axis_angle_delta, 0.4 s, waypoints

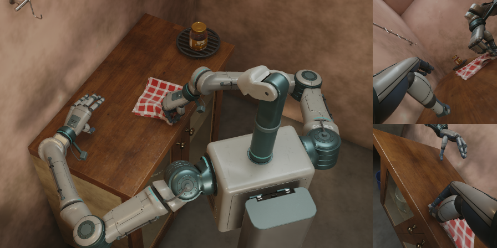R 446 142 919, -1 0 -100, 30 95 0, 0, tips 16 42 122, 17 55 121, 7 33 70, -8 29 64, -17 31 56. L 494 398 975, 56 -52 -64, -47 44 -76, 93, tips 15 10 122, 21 -104 119, 4 -105 123, -13 -106 120, -28 -101 98. Camera -656 421 2358, 59 -18 -79, -27 -96 1

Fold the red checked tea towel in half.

right position: 0.1 -0.1 0.5; rotation: 0.52 0.66 -0.55 1.5; thumb: 0.2 1.8 -0.8; index: 0.3 -1.7 -0.7; middle: 0.0 0.0 0.0; ring: 0.0 0.0 0.0; little: 0.0 0.0 0.0
left position: -0.3 -0.8 0.0; gripper: 8.4; thumb: 0.0 -1.1 0.0; index: 0.0 0.8 0.3; middle: 0.0 0.9 0.0; ring: 0.0 0.9 0.0; little: 0.0 0.6 0.3
